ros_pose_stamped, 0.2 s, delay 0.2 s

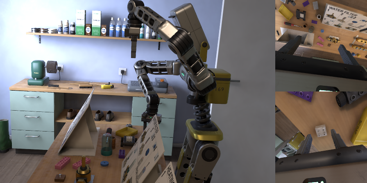R 258 -94 46, 0 0 -100, 94 -34 0, 56. L 387 203 546, 0 0 -100, 0 100 0, 110. Base. Camera 405 1611 706, -3 -97 -23, -100 2 6
right_pose: {position: {x: 0.2576, y: -0.0944, z: 0.0456}, orientation: {x: 0.818, y: 0.576, z: 0.001, w: 0.001}}
right_gripper: {position: 0.0565}
left_pose: {position: {x: 0.3871, y: 0.2035, z: 0.5460}, orientation: {x: 0.000, y: 1.000, z: 0.000, w: 0.000}}
left_gripper: {position: 0.1100}
base: {forward: 0.0000, left: 0.0000, turn_left: 0.000}

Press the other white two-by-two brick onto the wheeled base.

right_pose: {position: {x: 0.2569, y: -0.0932, z: 0.0193}, orientation: {x: 0.815, y: 0.579, z: 0.000, w: 0.001}}
right_gripper: {position: 0.0459}
left_pose: {position: {x: 0.3873, y: 0.2036, z: 0.5461}, orientation: {x: 0.000, y: 1.000, z: 0.000, w: 0.000}}
base: {forward: -0.0002, left: 0.0000, turn_left: 0.000}
